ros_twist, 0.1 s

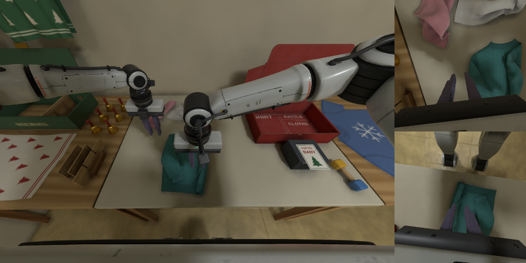R 366 -3 100, 0 -1 -100, 1 100 -1, 26. L 530 190 90, 0 0 -100, -1 -100 0, 28. Base. Head 0 50. Camera 147 0 548, 64 0 -77, 0 -100 0

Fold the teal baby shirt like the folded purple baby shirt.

right_twist: {linear: {x: -0.080, y: 0.175, z: -0.023}, angular: {x: 0.00, y: 0.00, z: 0.00}}
right_gripper: {position: 0.029}
left_twist: {linear: {x: 0.032, y: -0.063, z: -0.027}, angular: {x: 0.00, y: 0.00, z: 0.00}}
left_gripper: {position: 0.028}
cmd_vel: {linear: {x: 0.000, y: 0.000}, angular: {z: 0.00}}
head: {pan: 0.00, tilt: 0.00}
